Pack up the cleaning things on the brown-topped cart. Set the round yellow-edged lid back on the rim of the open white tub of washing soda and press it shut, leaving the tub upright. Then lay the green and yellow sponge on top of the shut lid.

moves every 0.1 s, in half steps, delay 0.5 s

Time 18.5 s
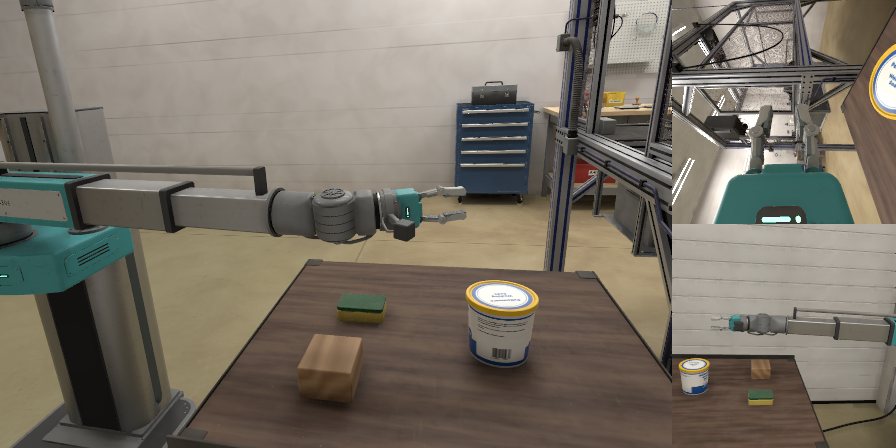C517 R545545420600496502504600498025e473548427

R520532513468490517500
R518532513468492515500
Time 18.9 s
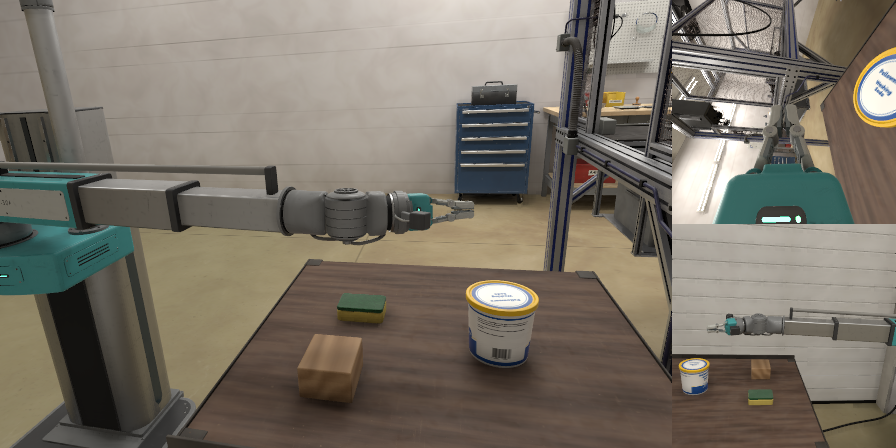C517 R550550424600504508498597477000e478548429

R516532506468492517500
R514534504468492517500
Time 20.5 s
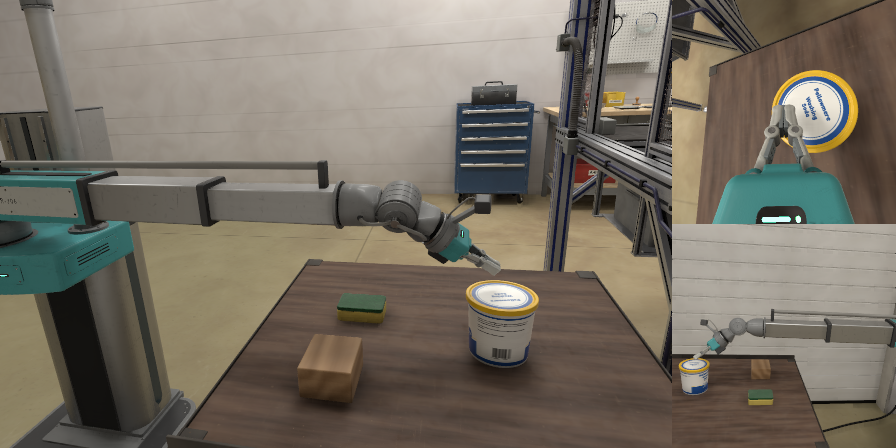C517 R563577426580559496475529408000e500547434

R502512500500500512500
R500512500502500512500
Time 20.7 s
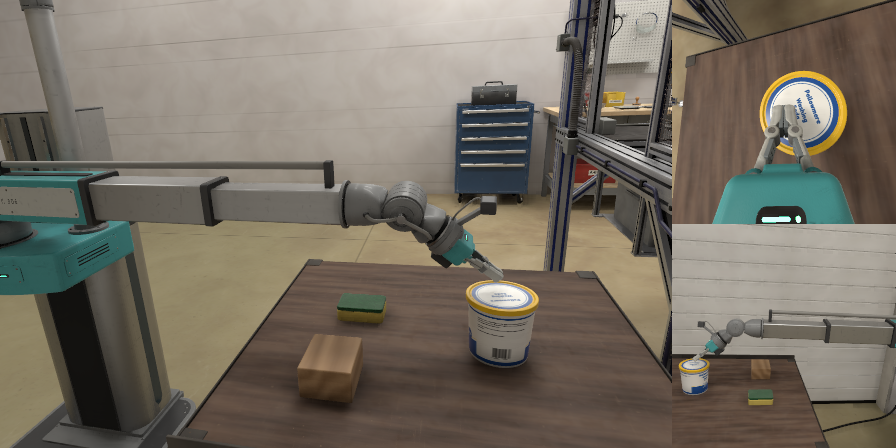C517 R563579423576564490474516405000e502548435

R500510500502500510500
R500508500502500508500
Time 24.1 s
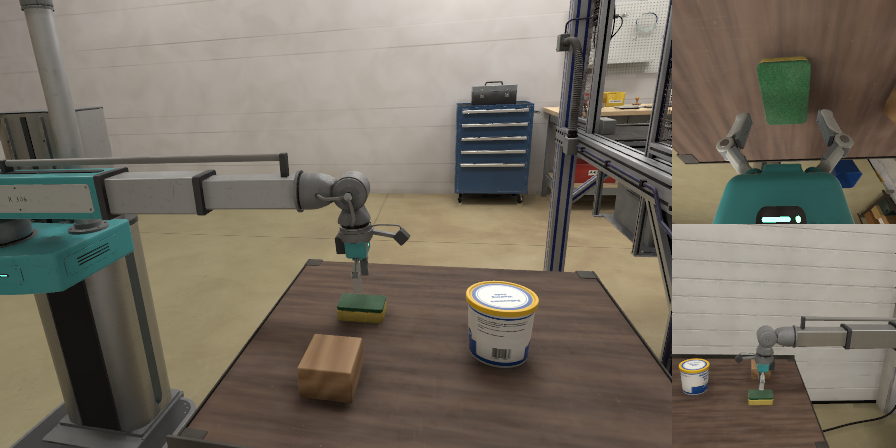C517 R507596458507600498477500403070e479547463

R500500498
hold
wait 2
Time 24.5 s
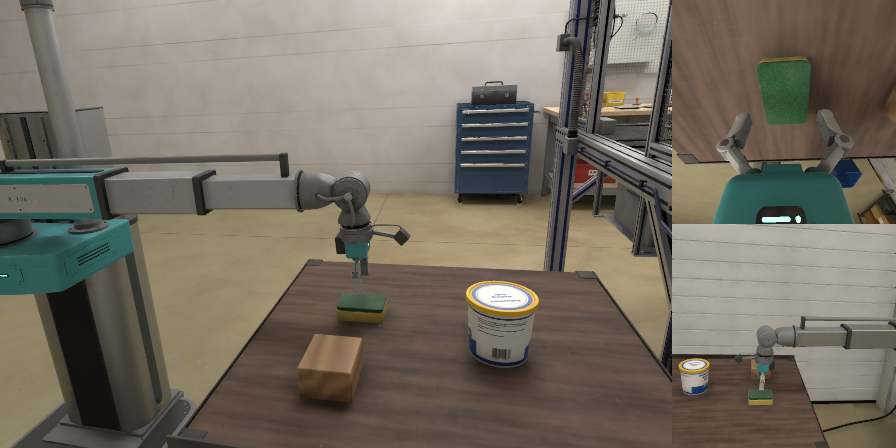C517 R507596458507600498477500403070e479547462

R500510500e500510500
R500526500e500528500
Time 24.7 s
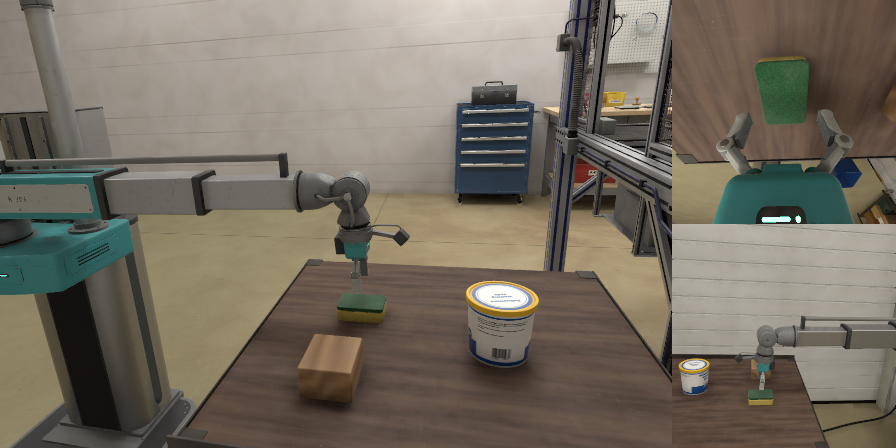C517 R507596457507600498477500403070e479547462

R500544500e502538500
R500552500e502544500
R500554500e502544500
R500550500e500544500
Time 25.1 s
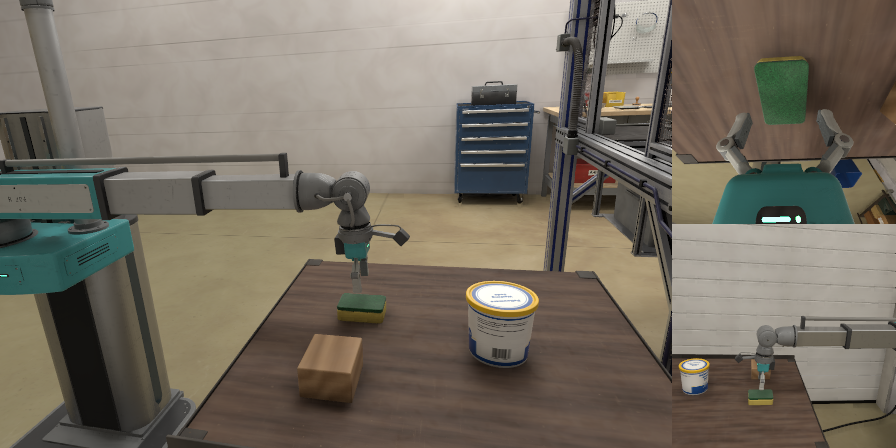C517 R507596457507600498477500403070e479547462

R500538500e500538500
hold
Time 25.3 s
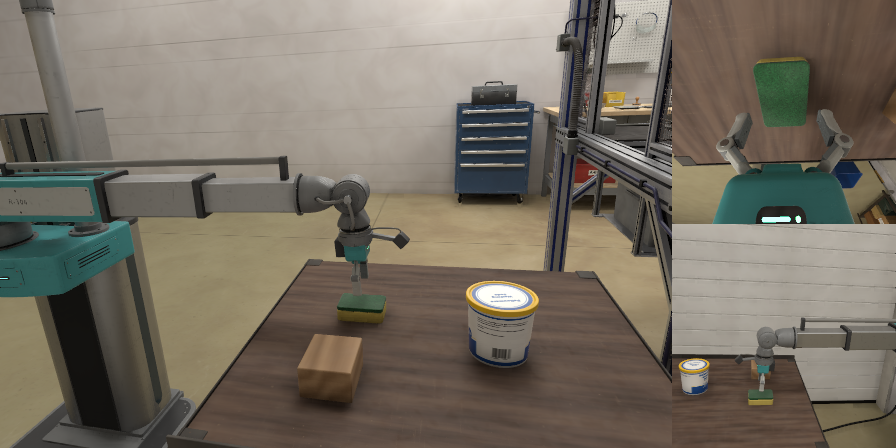C517 R507599457507600498477500403070e479550462

hold
hold
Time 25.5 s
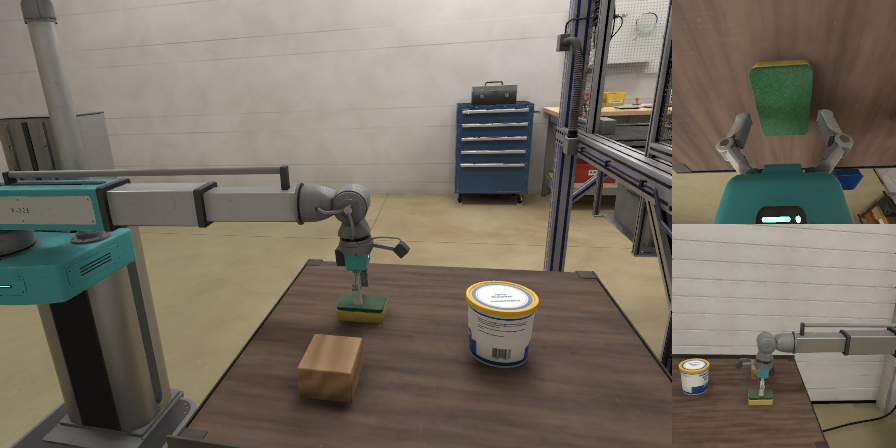C517 R507604457507600498477500403070e479555462

R500500500500500500476
hold
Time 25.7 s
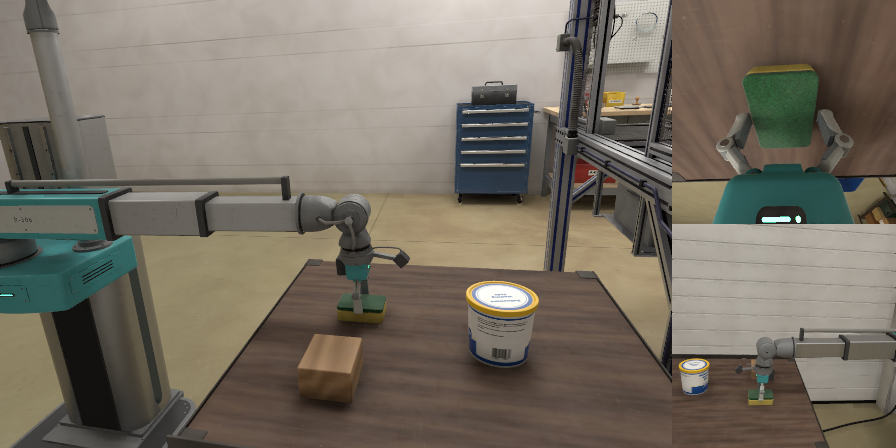C517 R507609457507600498477500403070e479560462

hold
hold
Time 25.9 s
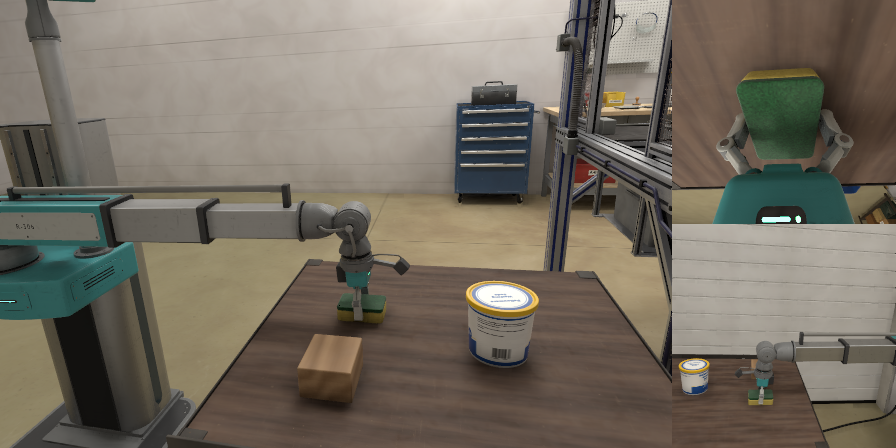C517 R507612457507600498477500403070e479563462

hold
hold
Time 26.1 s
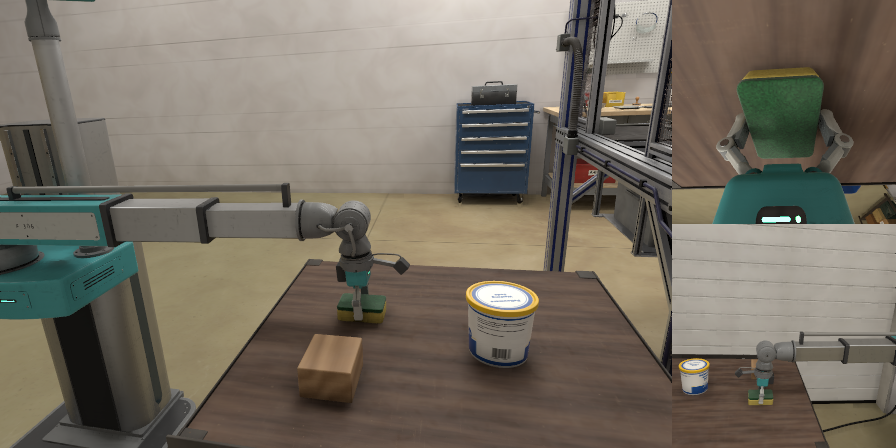C517 R507611457507600498477500403070e479562462

hold
hold
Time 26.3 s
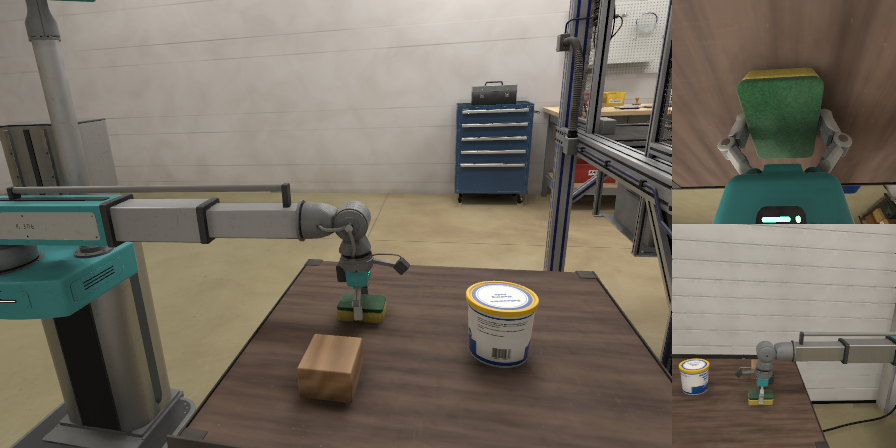C517 R507611457507600498477500403066e479563462

hold
hold
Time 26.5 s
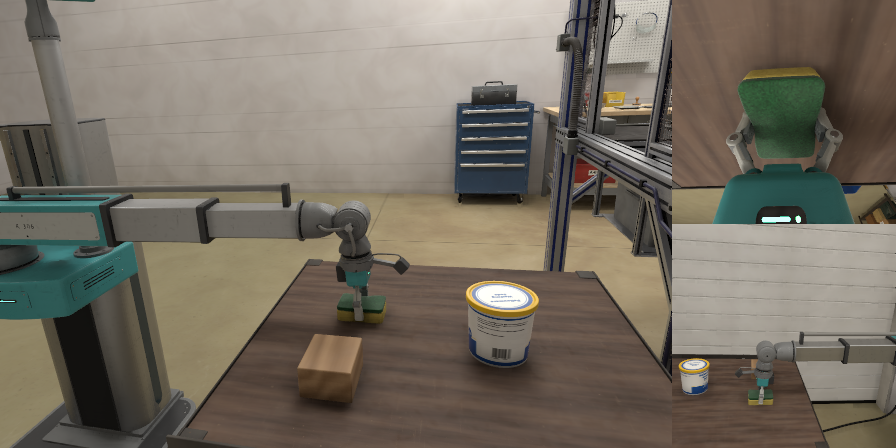C517 R507611457507600498477500403056e479563462

R500498500
R500488500e500486500
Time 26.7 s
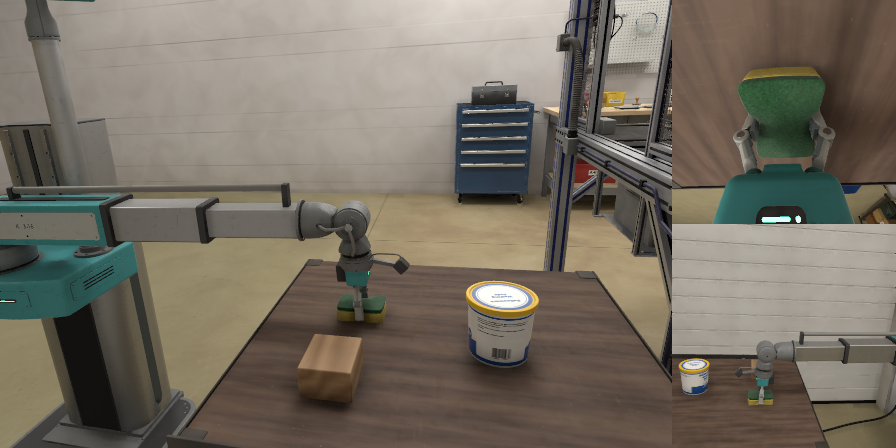C517 R507611457507600498477500403048e479563462

R500472500e500472498
R500458500e500460498
R500446500e500456498
R500442500e500454500
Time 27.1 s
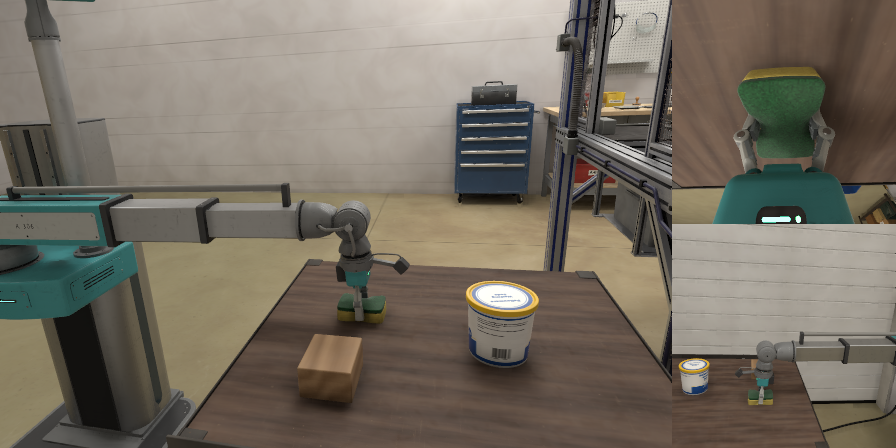C517 R507611457507600498477500403048e479563462

R500442500e500456500
R500442500e500456500
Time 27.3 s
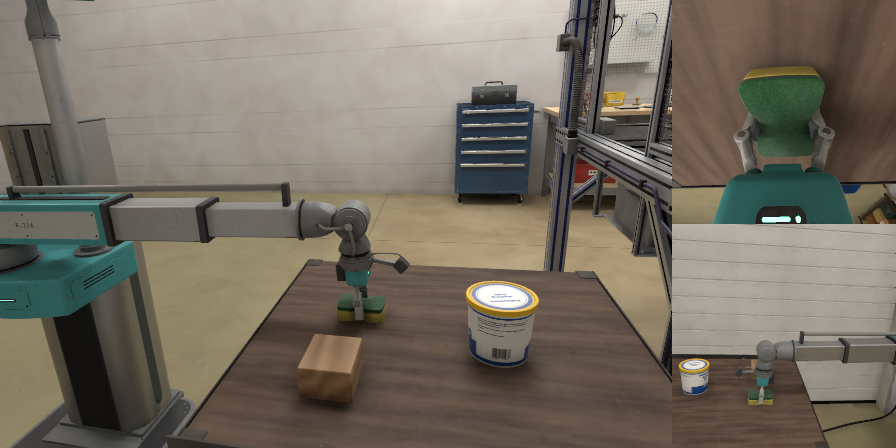C517 R507610457507600498477500403047e479562462

R500444500e500456498
R500442500e500456498
